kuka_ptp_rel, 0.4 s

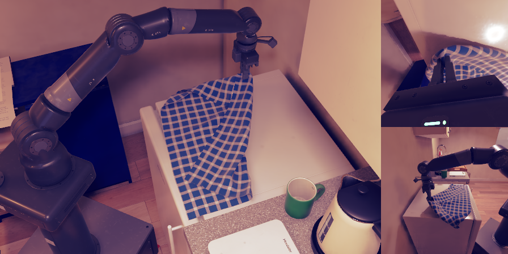R joints 33 50 -17 55 13 77 -3, 609 -483 960, -1 1 -100, -70 -71 1, 7. Camera -564 -896 2038, 59 33 -74, 44 -90 -5

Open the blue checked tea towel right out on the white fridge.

PTP_REL {A1 1.39, A2 9.52, A3 0.70, A4 -10.11, A5 0.61, A6 0.21, A7 1.56}
GRIP(4.5)
